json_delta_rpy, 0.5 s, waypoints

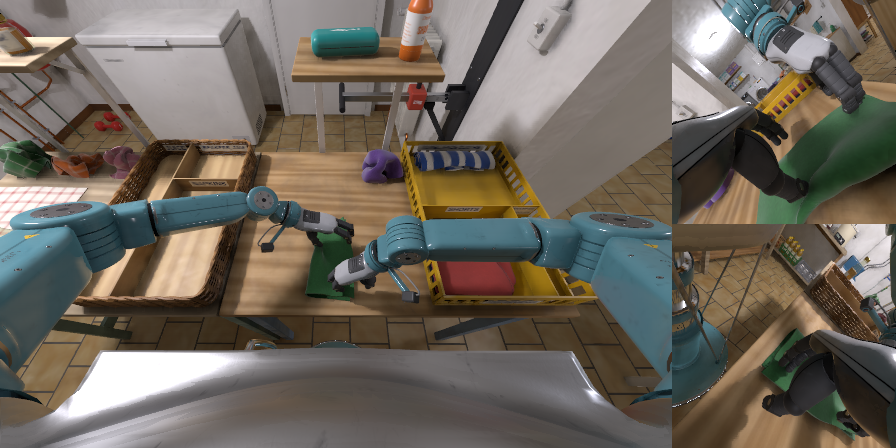R 298 -46 30, 0 -14 -99, 0 99 -14, 50, tips 15 14 125, 21 79 125, 4 80 126. L 419 4 37, 0 -35 -94, -1 94 -35, 69, tips 15 -3 124, 21 -87 126, 4 -87 125. Base. Head 0 57. Camera 127 0 582, 54 0 -84, 0 -100 0

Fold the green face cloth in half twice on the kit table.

{"right": {"position": {"x": 0.2, "y": 0.3, "z": -0.1}, "grip": 0.53, "thumb": {"thumb_x": 0.6, "thumb_y": -0.1, "thumb_z": 0.0}, "index": {"index_x": -0.1, "index_y": -0.3, "index_z": 0.0}, "middle": {"middle_x": 0.0, "middle_y": -1.0, "middle_z": 0.1}}, "left": {"position": {"x": 29.8, "y": -24.7, "z": 0.2}, "rotation": {"roll": 0.0, "pitch": -0.1, "yaw": 0.0}, "grip": 0.80, "thumb": {"thumb_x": 0.0, "thumb_y": 4.1, "thumb_z": -0.3}, "index": {"index_x": 0.0, "index_y": -2.8, "index_z": -0.1}, "middle": {"middle_x": 0.0, "middle_y": -2.9, "middle_z": -0.1}}, "base": {"forward": 0.0, "left": -0.1, "turn_left": 0.0}}
